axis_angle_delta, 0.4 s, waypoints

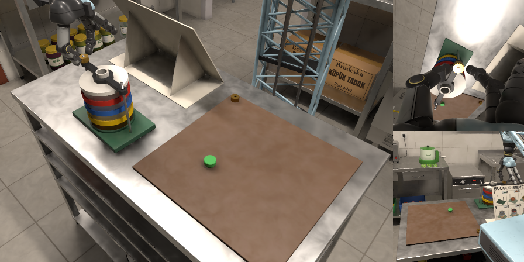R 794 -344 211, -1 0 -100, -98 -21 1, 35, tips 0 -30 176, 30 125 157, 0 28 178, -30 123 159. Base. Camera 1326 393 718, -60 -40 -69, -55 84 -1

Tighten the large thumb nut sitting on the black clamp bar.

position: 0.1 0.1 0.0; rotation: 0.01 0.00 1.00 43.7; thumb: 0.0 0.0 0.0; index: 0.0 0.1 0.0; middle: 0.0 0.0 0.0; ring: 0.0 0.2 -0.2
base: 0.0 0.0 0.0
